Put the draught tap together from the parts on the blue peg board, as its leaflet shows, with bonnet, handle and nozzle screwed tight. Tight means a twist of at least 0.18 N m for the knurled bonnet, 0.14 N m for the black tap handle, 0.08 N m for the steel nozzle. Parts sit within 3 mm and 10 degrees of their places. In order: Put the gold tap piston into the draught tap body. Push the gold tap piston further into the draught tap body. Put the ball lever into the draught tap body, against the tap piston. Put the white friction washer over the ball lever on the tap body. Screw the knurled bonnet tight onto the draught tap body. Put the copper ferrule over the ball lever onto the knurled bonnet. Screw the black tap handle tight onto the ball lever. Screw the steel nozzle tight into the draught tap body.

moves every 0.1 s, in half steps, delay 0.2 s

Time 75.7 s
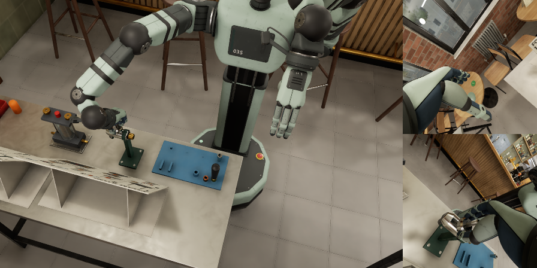C555 R434735418501600499539501592030t512518605i520560605m505562606r492534555e456659444 L546643364500600500527500596081t513510603i518411604m503411605r489410602e594612440

R502498504500594500500r500500498
R504498505498594501500t503521494i499489498m500488496r500500498
R504498505499596503500t503523492i498488497m499486495r500500498
R503498503501596502500t504526490i498487496m499485494r500500498
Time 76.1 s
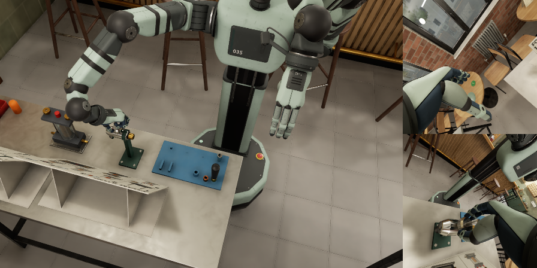C555 R434735417500600499586500550027t512520604i520560605m505561605r492534553e446657454 L546643364500600500527500596081t513510603i518411604m503411605r489410602e594612440

R503498503500596500500r500500498
R503498503498596501500t503523493i498489497m500488496r500500498
R505498502498594501500t502519495i498491498m501490497r500500498
R505498502500594500500t502518495i499492498r500501498
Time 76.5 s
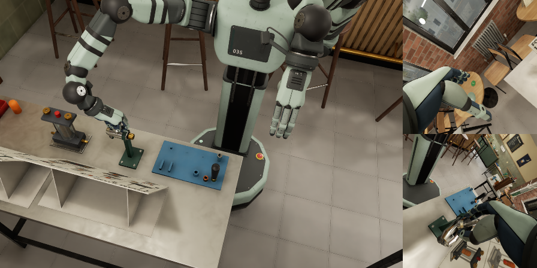C555 R434735418499600499598501481026t513520604i520559605m504560605r492534551e442648465 L546643364500600500527500596081t513510603i518411604m503411605r489410602e594612440

R503498503500594500500i499492498r500501498
R503498503500594500500t503522493i499490497m500489496e507460545
R505498502500596500500t503524492i498489497m500487495r500501499
R505498502501596502500t504527491i498488497m500486495r500501499
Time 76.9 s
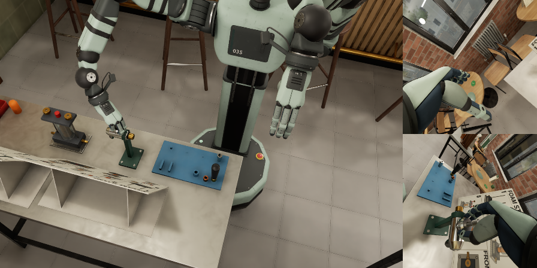C555 R434735418499600500562501422027t512520604i520559605m505560605r492535548e443638475 L546643364500600500527500596081t513510603i518411604m503411605r489410602e594612440

R504498500501594502500
R504498500501594502500
R504498500500596500500i498487497
R504498500500596500500
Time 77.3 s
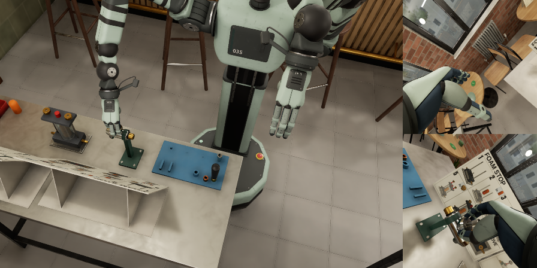C555 R434735418499600501496501400027t512520604i520559605m505560605r492536547e446630480 L546643364500600500527500596081t513510603i518411604m503411605r489410602e594612440

R504498500501592502500
R504500500501592502500
R504500500501592502500
R502500499500594500500
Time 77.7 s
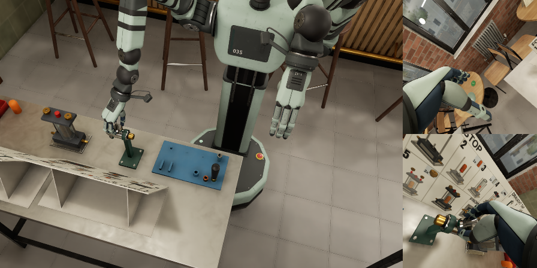C555 R434735418500600502432501426027t513521604i520560605m505560605r492536547e458624470 L546643363500600500527500596081t513510603i518411604m503411605r489410602e594612440

R502500499500596500500
R502500499500598500500
R502500499500598500500t502523492i498488496m500487495
R500500500500596500500t502526491i498486496m500486495
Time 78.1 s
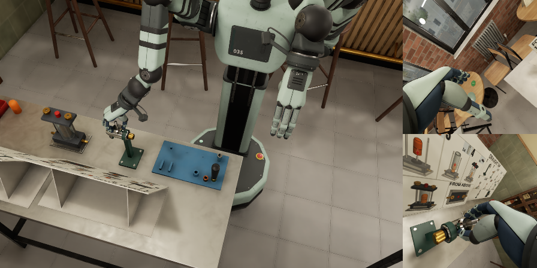C555 R434735418501600501401501487027t514520604i520560605m505560605r492536547e473627454 L546643364500600500527500596081t513510603i518411604m503411605r489410602e594612440

R500500500500588500500
R501498502500578500500i498487496
R501498502500564500500t503526490
R502498504500552500500t503522493i498489497m499488496
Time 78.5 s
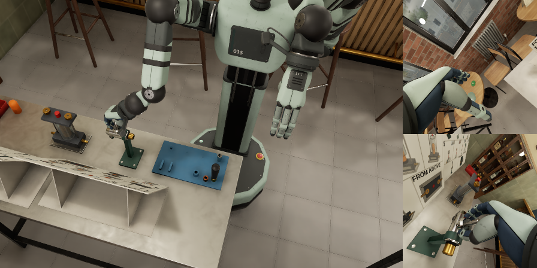C555 R434735418501600500415501553027t513520604i521559605m506560605r492536547e477635445 L546643363500600500527500596081t513510603i518411604m503411605r489410602e594612440

R502498504500546500500t503518495i498491498m499490497
R502498504500546500500
R502498504500546500500
R502498504500544500500
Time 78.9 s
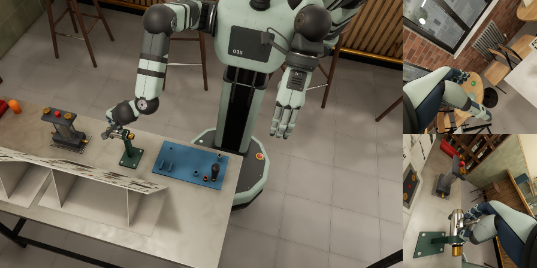C555 R434735418501600500442501582027t513520604i520559605m505560605r492536547e475641441 L546643363500600500527500596081t513510603i518411604m503411605r489410602e594612440

R502498504500544500500t503521493i498489497m500489496
R503498503500546500500t503524492i498488497m500488496
R503498503500546500500t504527490i498487496m500486495
R503498503500544500500
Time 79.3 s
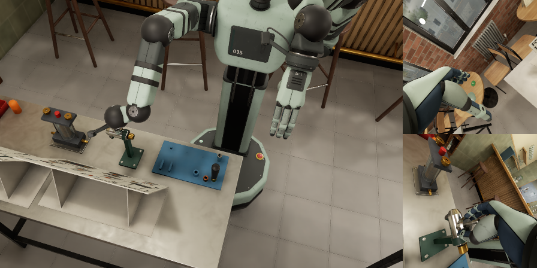C555 R434735418501600499473501596027t512520604i520559605m505560605r492536547e473648439 L546643363500600500527500596081t513510603i518411604m503411605r489410602e594612440

R503498503500534500500
R503498503500522500500t507526491
R504498505500516500500
R504498505500516500500
